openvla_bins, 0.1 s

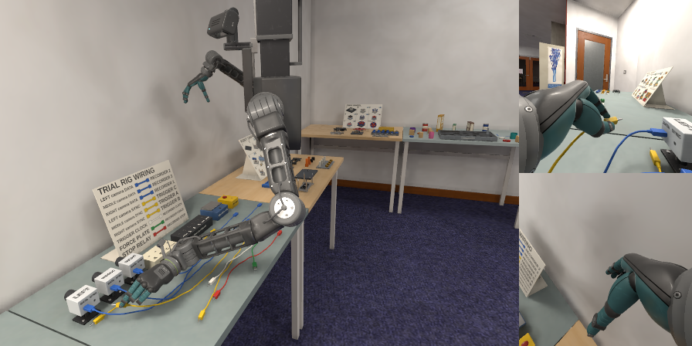R -323 -373 1629, 4 95 30, -100 3 4, 96, tips 15 -12 123, 21 106 124, 4 106 125, -13 107 122. L -372 359 879, -68 71 -18, -3 22 97, 1, tips 18 -35 125, 17 -57 126, 7 -45 63, -10 -43 55. Base. Camera 681, -4 -95 -30

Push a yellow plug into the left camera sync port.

128 128 128 128 128 128 255 128 128 128 128 128 128 128 128 128 128 128 128 124 129 130 123 141 130 0 128 128 128 128 128 128 128 128 128 128 128 128 128 128 128
